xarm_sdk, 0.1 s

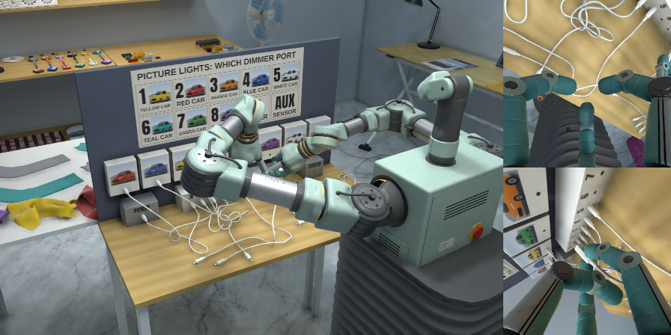R 571 131 135, 59 49 -64, -80 23 -56, 19, tips 0 28 101, 7 1 146, -16 8 151. L 460 282 207, 21 -9 -97, 90 -37 23, 28, tips 0 22 133, 19 -11 132, -19 -11 132. Base. Camera -650 927 924, 76 -46 -47, -51 -86 0
right.set_servo_cartesian([570.8, 131.0, 134.6, -139.1, 32.0, -81.8])
right.set_gripper_position(114)
right.move_thumb(0.0, 28.4, 101.2)
right.move_index(6.8, 1.3, 145.7)
right.move_middle(-15.5, 7.7, 151.2)
left.set_servo_cartesian([459.6, 282.0, 207.5, 166.6, 0.0, 67.6])
left.set_gripper_position(169)
left.move_thumb(0.0, 22.3, 132.8)
left.move_index(18.9, -10.7, 132.1)
left.move_middle(-19.2, -11.5, 132.3)
base.move(0.0, 0.0, 0.0)

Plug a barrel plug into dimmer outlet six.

right.set_servo_cartesian([584.3, 133.9, 118.6, -139.2, 25.9, -86.8])
right.set_gripper_position(24)
right.move_thumb(0.0, 28.2, 101.5)
right.move_index(-0.6, 1.4, 143.0)
right.move_middle(-7.6, 5.7, 148.1)
left.set_servo_cartesian([442.6, 302.3, 207.7, 173.2, -0.5, 75.5])
left.set_gripper_position(170)
left.move_thumb(0.0, 22.9, 132.8)
left.move_index(19.0, -10.8, 132.0)
left.move_middle(-19.5, -11.6, 132.3)
